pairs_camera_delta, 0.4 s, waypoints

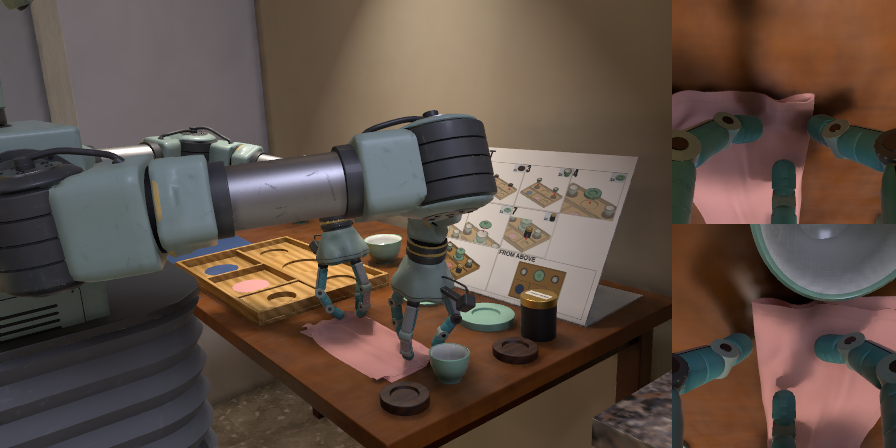R 126 184 959, -4 91 40, -100 -1 -9, 48, tips 0 -34 148, 28 16 147, -26 15 147. L 31 154 1098, 19 98 7, 45 -15 88, 34, tips 0 27 146, 22 -13 146, -19 -11 146. Base. Camera 442, -7 -97 -24

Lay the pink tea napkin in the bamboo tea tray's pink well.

R: position x=-1 y=-13 z=-2 rotation rx=-0.3 ry=-1.1 rz=-1.2 grip=-4 thumb thumb_x=+0 thumb_y=+3 thumb_z=-1 index index_x=-2 index_y=-1 index_z=+0 middle middle_x=+0 middle_y=+0 middle_z=+0 | L: position x=-4 y=-12 z=-5 rotation rx=+2.1 ry=+1.5 rz=-0.4 grip=+9 thumb thumb_x=+0 thumb_y=+3 thumb_z=+0 index index_x=+4 index_y=-2 index_z=+1 middle middle_x=-6 middle_y=-3 middle_z=+1 | base forward=+0 left=+0 turn_left=+0.0
